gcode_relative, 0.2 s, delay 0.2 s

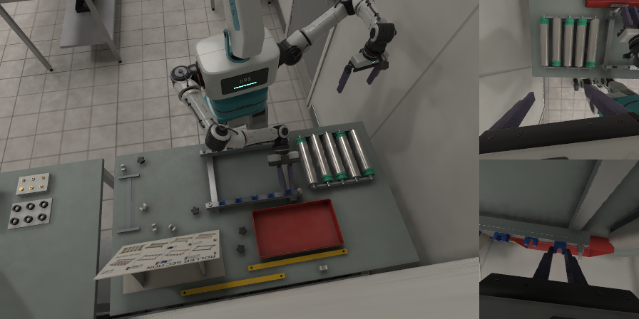R 565 55 936, 86 -14 -50, 17 99 0, 29. L 303 428 1196, 0 0 -100, 0 -100 0, 128. Base. Camera 900 -272 2127, -41 13 -90, 32 95 -1

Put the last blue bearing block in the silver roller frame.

T1 G91 G1 X0.2 Y0.0 Z-5.4 A0.0 B0.0 C0.0 S0.3
